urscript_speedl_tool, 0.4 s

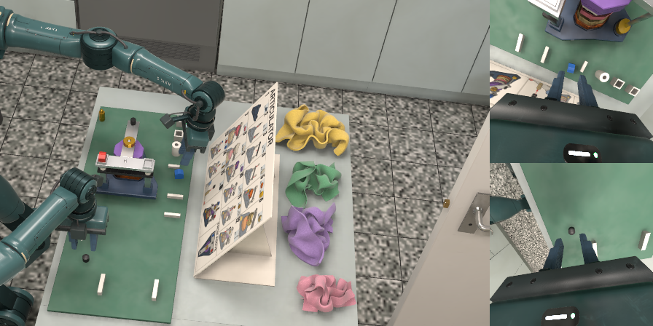R -219 1470 1022, 0 100 0, 100 0 -5, 32. L -6 1452 1296, -23 97 -4, -16 0 99, 27. Base. Camera 1543, 8 75 66, 99 -10 0

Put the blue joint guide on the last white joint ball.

speedl(in_tool([0.000, 0.000, 0.000, 0.00, 0.00, 0.00]), a=5) # right
rq_move(180) # right
speedl(in_tool([-0.005, 0.001, 0.072, 0.00, 0.01, 0.02]), a=5) # left
rq_move(193) # left
set_base([0.000, 0.000, 0.000])
